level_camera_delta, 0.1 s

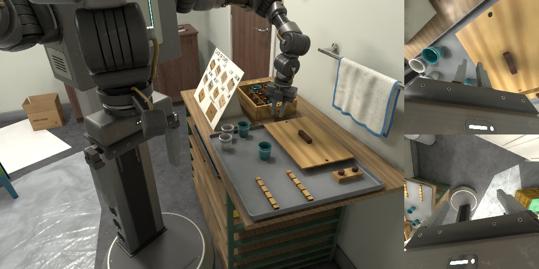R -107 287 347, 0 100 0, -70 0 -72, 110. L 272 585 1074, -8 100 5, 86 10 -51, 23. Base. Camera 718, -3 53 85, 100 7 0

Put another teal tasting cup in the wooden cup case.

R500501500 L487502463500500500500 B500500500
